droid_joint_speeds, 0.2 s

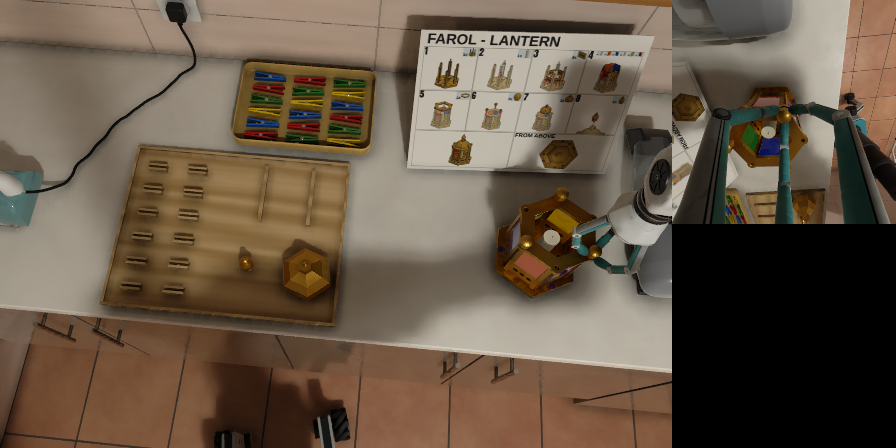R joints 61 96 -58 79 -87 93 34, 371 -658 1063, 0 1 -100, -64 77 1, 17, tips 0 -15 198, 13 7 199, -12 8 199. Torso joints 431. Base. Camera 124 -166 2041, 36 -6 -93, -17 -99 0

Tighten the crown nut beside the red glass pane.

[-0.02, 0.02, 0.00, 0.01, 0.02, -0.03, 1.84, 0.99, 0.000, 0.000, 0.000, 0.000, 0.000, 0.000, 0.000, 0.000, 0.000, 0.000, 0.000, 0.000, 0.00]
